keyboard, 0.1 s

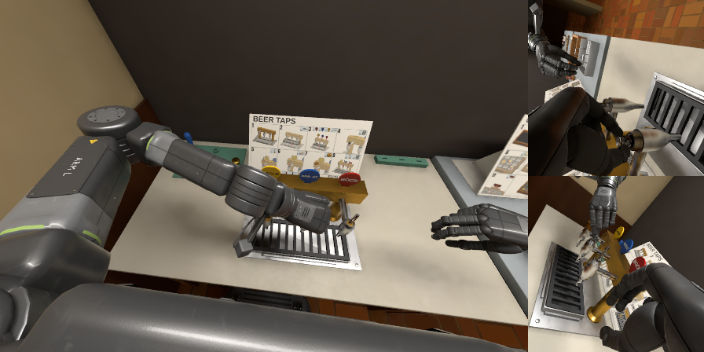R 411 405 129, -36 91 18, -82 -40 41, 26, tips 15 26 124, 24 67 126, 7 68 126, -10 40 66, -21 39 60. L 113 421 189, 25 85 46, -89 2 46, 3, tips 15 -33 124, 16 -59 126, 6 -43 70, -10 -41 62, -21 -40 56. Base. Head 7 52. Camera 627, 0 80 60, 100 0 0

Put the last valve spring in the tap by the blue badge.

L> f1 x2
